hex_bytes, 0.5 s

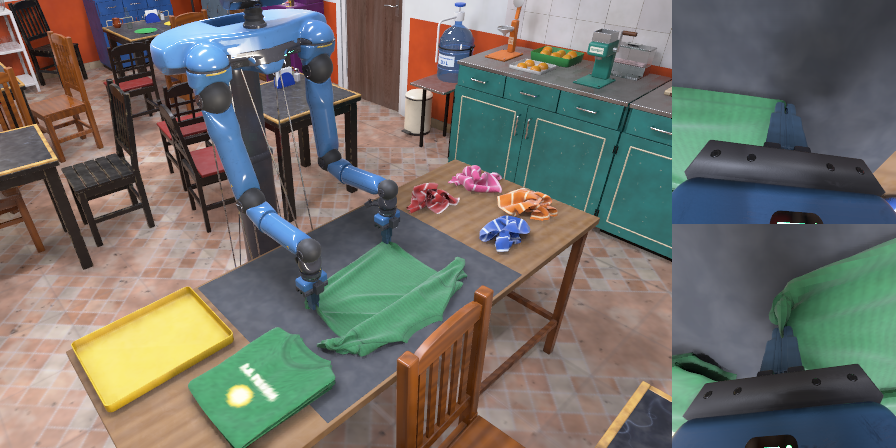R -114 1153 1243, 0 100 0, 76 0 64, 3. L 157 1156 1602, 0 100 0, 76 0 65, 3. Base. Camera 1981, -2 56 83, 100 3 0

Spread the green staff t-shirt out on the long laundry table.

8C1808536800800800FC68C68245CF800800800FAA800800800
